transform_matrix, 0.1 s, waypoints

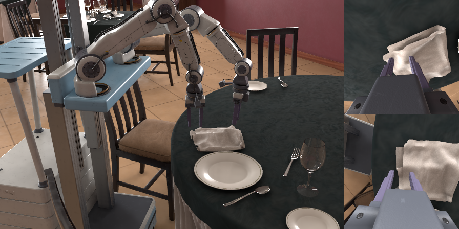R 621 48 77, -4 15 -99, 97 24 0, 38. L 788 121 77, -9 -2 -100, -11 -99 3, 38. Camera 914 -1396 839, -24 87 -44, 97 25 -4
right matrix: -0.236 0.971 -0.036 0.621 0.960 0.238 0.147 0.048 0.151 0.000 -0.989 0.077; gripper: 0.038
left matrix: 0.990 -0.107 -0.094 0.788 -0.109 -0.994 -0.015 0.121 -0.092 0.026 -0.995 0.077; gripper: 0.038

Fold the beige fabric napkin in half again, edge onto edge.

right matrix: -0.237 0.971 -0.030 0.603 0.960 0.239 0.149 0.079 0.152 0.007 -0.988 0.078
left matrix: 0.971 0.205 -0.126 0.774 0.202 -0.979 -0.036 0.169 -0.131 0.010 -0.991 0.077
